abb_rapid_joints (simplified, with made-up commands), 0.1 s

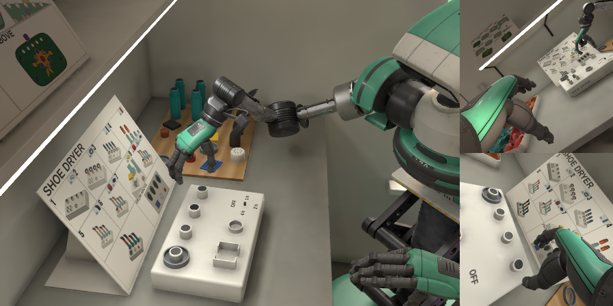R joints 64 42 -20 100 43 -94 22, 628 -298 121, 0 0 -100, 100 -3 0, 72, tips 15 3 124, 24 90 125, 6 91 125, -10 40 66, -21 39 60. L joints 30 56 10 114 101 -57 -30, 553 246 192, 41 -46 -79, -53 59 -62, 96, tips 15 12 123, 21 -106 124, 4 -106 125, -13 -107 122, -28 -104 102. Torso joints 131. Base. Camera 1053 578 806, -43 -72 -54, -86 51 1
T_ROB_R: MoveAbsJ [64.1,42.4,-19.8,99.8,42.6,-94.5,22.5], v10, fine, tool0;
T_ROB_R: g_MoveTo 72.3;
T_ROB_R: Set_thumb [14.9,3.2,124.5];
T_ROB_R: Set_index [23.6,90.1,125.3];
T_ROB_R: Set_middle [6.3,90.9,125.0];
T_ROB_R: Set_ring [-9.8,40.5,66.1];
T_ROB_R: Set_little [-20.8,39.4,59.7];
T_ROB_L: MoveAbsJ [30.3,55.7,10.0,114.4,100.7,-57.3,-29.5], v10, fine, tool0;
T_ROB_L: g_MoveTo 96.0;
T_ROB_L: Set_thumb [15.1,12.0,123.1];
T_ROB_L: Set_index [21.1,-105.7,124.2];
T_ROB_L: Set_middle [4.0,-106.2,125.3];
T_ROB_L: Set_ring [-12.5,-106.9,121.5];
T_ROB_L: Set_little [-28.1,-104.4,102.2];
Set_torso [130.9];
Set_base [0.0,0.0,0.0];

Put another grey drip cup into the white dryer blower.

T_ROB_R: MoveAbsJ [58.0,49.6,-14.0,103.9,47.7,-93.5,21.9], v300, fine, tool0;
T_ROB_R: g_MoveTo 72.1;
T_ROB_R: Set_thumb [15.2,2.5,124.5];
T_ROB_R: Set_index [23.7,90.7,125.2];
T_ROB_R: Set_middle [6.3,91.3,124.9];
T_ROB_R: Set_ring [-9.8,40.7,65.9];
T_ROB_R: Set_little [-21.1,39.4,59.4];
T_ROB_L: MoveAbsJ [30.3,55.8,10.1,114.5,100.7,-57.3,-29.4], v10, fine, tool0;
Set_base [0.2,0.0,0.0];
